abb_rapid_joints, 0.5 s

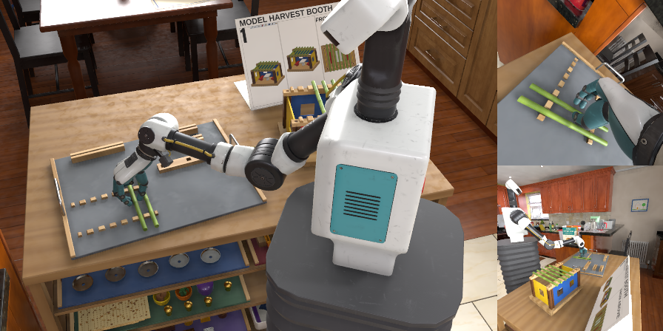R joints 35 6 64 29 -71 -43, 603 -209 32, 0 0 -100, 78 63 1, 14, tips 15 33 124, 24 62 125, 6 61 125, -10 41 62, -21 39 57. Torso joints 455. Base. Camera -44 769 1076, 24 -73 -64, -96 -29 -2
MoveAbsJ [34.9,5.5,64.4,29.5,-71.3,-43.3], vmax, fine, tool0;
g_MoveTo 13.8;
Set_thumb [14.8,32.7,124.0];
Set_index [24.2,61.6,125.2];
Set_middle [6.3,61.3,125.3];
Set_ring [-10.4,41.1,62.4];
Set_little [-21.4,39.3,57.0];
Set_torso [454.6];
Set_base [0.0,0.0,0.0];

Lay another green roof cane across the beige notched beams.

MoveAbsJ [34.8,5.5,63.8,29.5,-70.6,-43.6], vmax, fine, tool0;
g_MoveTo 15.3;
Set_thumb [14.8,31.4,124.1];
Set_index [24.3,62.6,125.2];
Set_middle [6.2,62.0,125.4];
Set_ring [-10.4,41.1,64.9];
Set_little [-21.4,39.3,58.9];
